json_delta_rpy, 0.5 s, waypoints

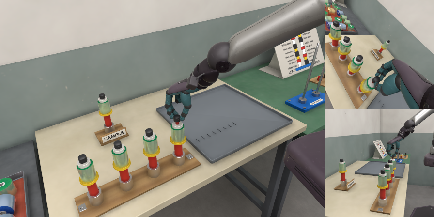R 296 448 206, 0 7 -100, 73 68 5, 13, tips 15 32 124, 24 62 126, 7 58 125, -10 43 56, -22 42 51. Base. Camera -308 597 628, 83 -14 -53, -21 -97 -7

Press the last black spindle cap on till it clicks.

{"arm": {"position": {"x": 0.2, "y": -0.5, "z": -6.5}, "grip": 0.01, "thumb": {"thumb_x": 2.7, "thumb_y": 12.4, "thumb_z": -3.2}, "index": {"index_x": -2.2, "index_y": -12.0, "index_z": -4.0}, "middle": {"middle_x": 0.0, "middle_y": -1.4, "middle_z": 0.1}, "ring": {"ring_x": -0.2, "ring_y": -0.6, "ring_z": -0.3}, "little": {"little_x": 0.3, "little_y": 0.1, "little_z": 0.0}}}
